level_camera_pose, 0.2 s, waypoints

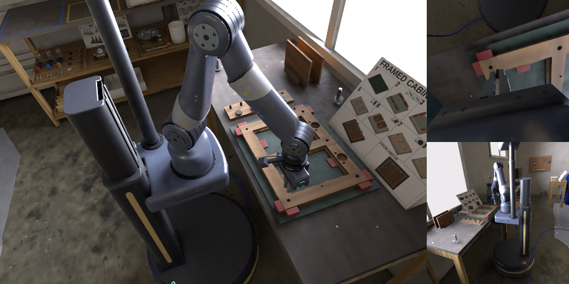R 157 764 484, 0 100 1, -31 -1 95, 8. Base. Camera 846, -8 74 67, 99 10 0
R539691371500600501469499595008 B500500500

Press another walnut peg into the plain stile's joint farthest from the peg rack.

R540694366500600500469500595000
